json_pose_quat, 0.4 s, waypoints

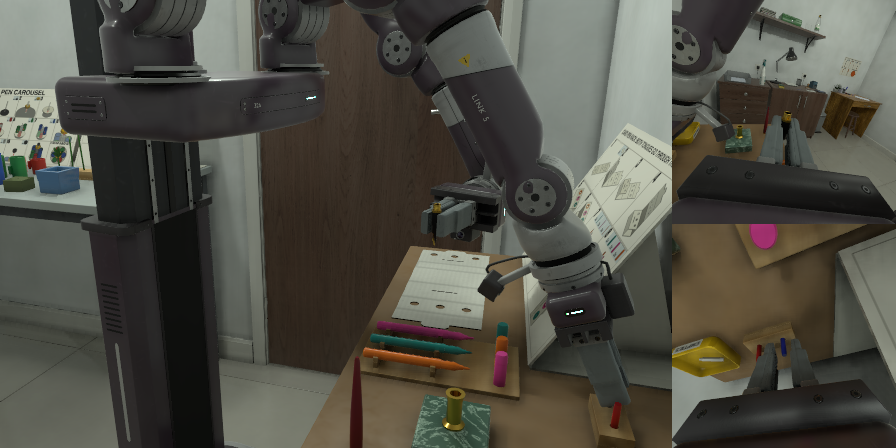R 630 -193 842, 42 0 -91, 4 100 2, 22. L 417 -113 973, -23 -97 0, -97 23 1, 11. Camera 560 -763 1170, -38 88 -29, 92 40 0
{"right": {"position": [0.630, -0.193, 0.842], "rotation": [0.215, 0.019, 0.976, 0.003], "gripper": 0.022}, "left": {"position": [0.417, -0.113, 0.973], "rotation": [0.555, 0.443, -0.553, 0.436], "gripper": 0.011}}

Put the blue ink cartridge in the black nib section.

{"right": {"position": [0.629, -0.193, 0.839], "rotation": [0.217, 0.019, 0.976, 0.003]}, "left": {"position": [0.416, -0.113, 0.973], "rotation": [0.556, 0.442, -0.553, 0.436], "gripper": 0.000}}
